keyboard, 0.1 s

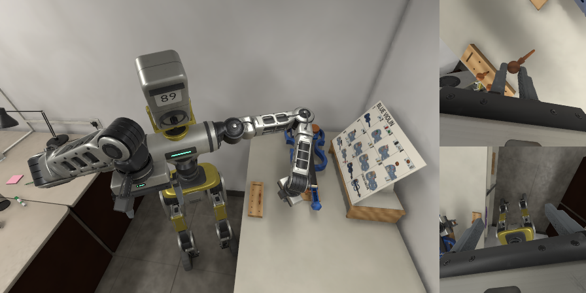R -194 436 296, 0 100 0, -97 0 -25, 110. L 215 830 572, -5 93 37, 35 36 -87, 21. Base. Camera 931, -6 66 75, 100 9 0

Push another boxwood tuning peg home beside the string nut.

L> d16 r1 w3 k2 l8 x21
